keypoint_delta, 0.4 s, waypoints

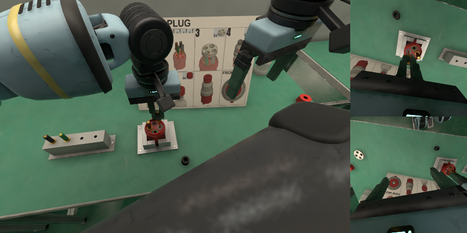R 168 213 244, 0 100 0, -88 0 -47, 110. L -47 320 242, 0 100 0, -99 0 -15, 10. Camera 453, 0 81 59, 100 0 0

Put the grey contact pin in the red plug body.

R500500500 L500503501509500501489500498
